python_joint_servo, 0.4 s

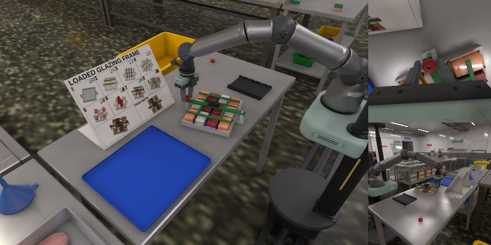R joints -40 57 -14 57 13 67 32, 607 384 64, 0 0 -100, -7 -100 0, 37. Torso joints 521. Base. Camera -4 1151 749, 48 -59 -65, -78 -63 -1
arm.servo_j([-0.707, 1.003, -0.240, 0.993, 0.219, 1.164, 0.557])
arm.gripper.move(0.037)
torso.move(0.521)
base.move(0.000, 0.000, 0.000)

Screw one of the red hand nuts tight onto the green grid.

arm.servo_j([-0.624, 0.993, -0.062, 0.993, 0.060, 1.154, -0.198])
